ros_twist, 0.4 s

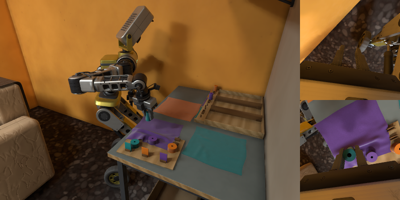R 183 -467 845, 18 22 -96, 77 -64 0, 27. L 30 288 510, -8 14 -99, 11 -98 -15, 30. Base. Camera 173 -1263 1321, 2 90 -44, 100 -3 -1

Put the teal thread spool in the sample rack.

right_twist: {linear: {x: 0.204, y: 0.114, z: 0.018}, angular: {x: 0.02, y: -0.01, z: 0.09}}
right_gripper: {position: 0.021}
left_twist: {linear: {x: 0.000, y: 0.000, z: 0.000}, angular: {x: 0.00, y: 0.00, z: 0.00}}
left_gripper: {position: 0.030}
cmd_vel: {linear: {x: 0.000, y: 0.000}, angular: {z: 0.000}}
